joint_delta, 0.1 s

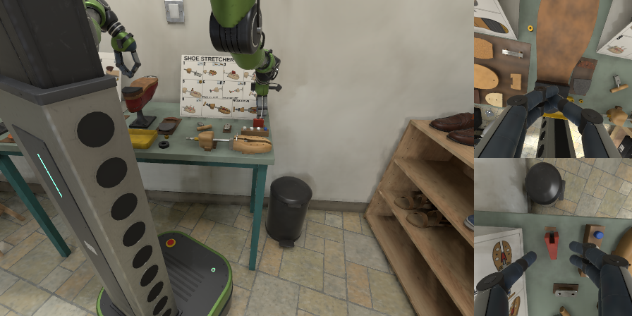R joints -9 15 59 26 -40 139, 587 -104 871, 0 0 -100, -81 -58 0, 50, tips 0 -34 146, 12 33 146, -12 33 146. L joints 47 -15 119 42 -110 88, 310 367 1027, 0 0 -100, 54 -84 0, 0, tips 0 0 142, 12 0 145, -12 -2 145. Torso joints 833. Base. Camera -292 -503 1265, 72 42 -56, 52 -86 2

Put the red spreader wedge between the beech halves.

R500502496501502499493t500505500i500495500m500495500 L500500500500500500501t500481487i500517490m500516491 B500500500
